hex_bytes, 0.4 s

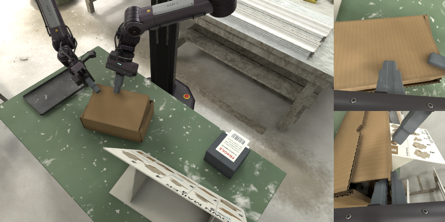R -257 757 656, 68 18 -71, -6 -95 -30, 5. L -174 731 639, -25 83 -50, -89 0 45, 0. Base. Camera 1690, 2 80 59, 100 -3 0

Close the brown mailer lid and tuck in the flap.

7F381D7E480E7FC7FCDA580B7F2810800800800FFF800800800
